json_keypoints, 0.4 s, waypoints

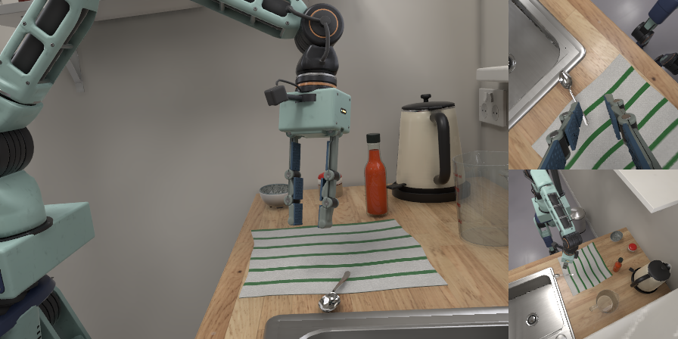R 560 -30 1023, -12 -26 -96, -87 48 -2, 38. Camera 571 -672 1225, -14 97 -20, 99 12 -11
{"arm": {"points": [574.8, 1.1, 1137.5, 585.5, -44.2, 1023.2, 534.5, -15.9, 1022.1]}}

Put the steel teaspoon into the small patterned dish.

{"arm": {"points": [607.1, -29.8, 1106.5, 619.2, -75.3, 993.3, 571.1, -60.4, 993.3]}}
